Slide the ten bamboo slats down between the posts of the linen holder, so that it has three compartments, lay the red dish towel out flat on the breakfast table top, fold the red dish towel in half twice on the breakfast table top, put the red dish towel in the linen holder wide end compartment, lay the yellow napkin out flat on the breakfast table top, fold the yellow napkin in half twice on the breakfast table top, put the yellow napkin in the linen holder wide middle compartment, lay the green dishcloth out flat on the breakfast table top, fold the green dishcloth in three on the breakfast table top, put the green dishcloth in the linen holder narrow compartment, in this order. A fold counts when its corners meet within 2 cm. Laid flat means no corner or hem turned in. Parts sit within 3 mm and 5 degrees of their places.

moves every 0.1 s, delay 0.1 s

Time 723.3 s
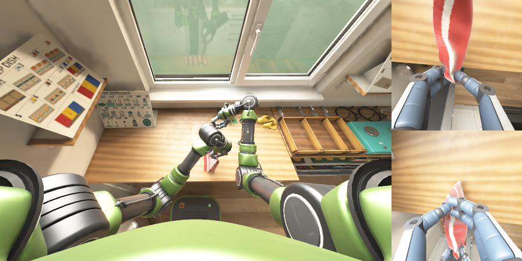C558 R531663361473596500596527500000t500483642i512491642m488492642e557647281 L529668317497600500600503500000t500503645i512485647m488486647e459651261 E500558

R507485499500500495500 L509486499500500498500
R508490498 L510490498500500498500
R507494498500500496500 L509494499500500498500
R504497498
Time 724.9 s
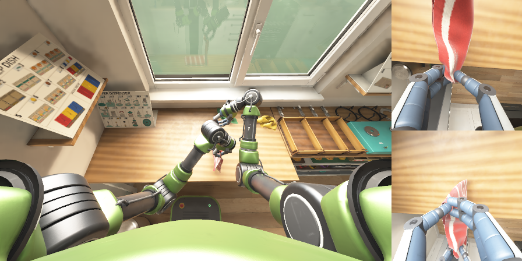C558 R535657361480598500598520500000t500483642i512491642m488492642e557646284 L533663317500600500600500500000t500503645i512485647m488486647e462650264 E500558

hold
hold
hold
hold
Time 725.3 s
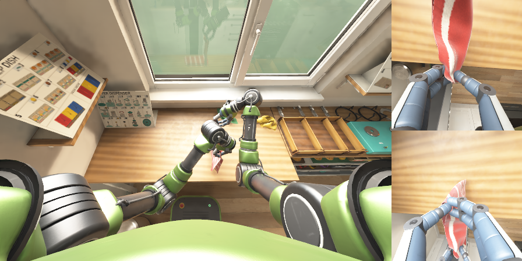C558 R535657361480598500598520500000t500483642i512491642m488492642e557646284 L533663317500600500600500500000t500503645i512485647m488486647e462650264 E500558

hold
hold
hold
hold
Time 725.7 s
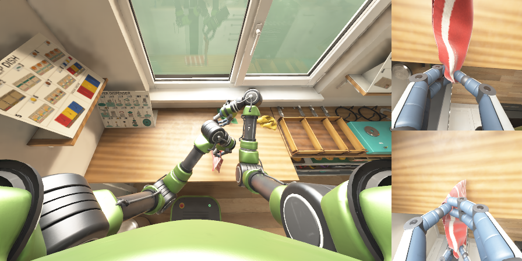C558 R535657361480598500598520500000t500483642i512491642m488492642e557646284 L533663317500600500600500500000t500503645i512485647m488486647e462650264 E500558

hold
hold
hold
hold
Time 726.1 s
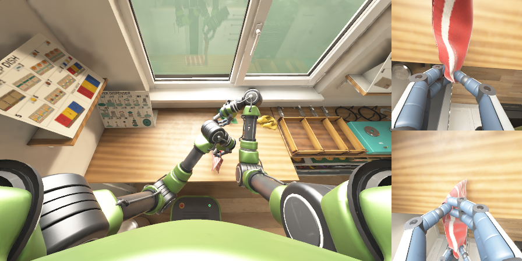C558 R535657361480598500598520500000t500483642i512491642m488492642e557646284 L533663317500600500600500500000t500503645i512485647m488486647e462650264 E500558

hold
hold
R496501498500500499500 L497501499
R492503498500500498500 L493504499
